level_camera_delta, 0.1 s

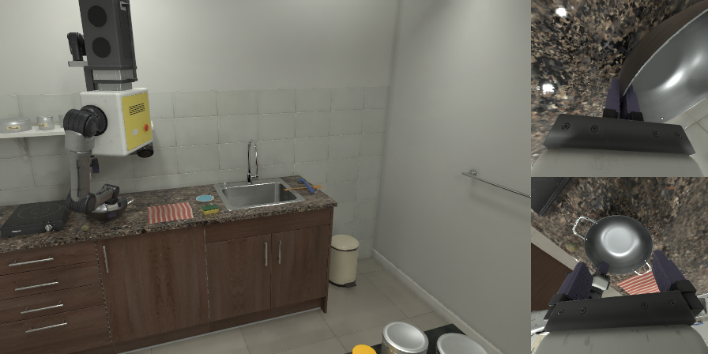R -1016 632 1976, 0 100 0, 11 0 99, 94. L -874 836 1862, -22 92 33, -51 -39 76, 6. Base. Camera 892, 0 31 95, 100 0 0

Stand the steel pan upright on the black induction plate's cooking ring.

R500500500 L499497501503500502494 B500500500
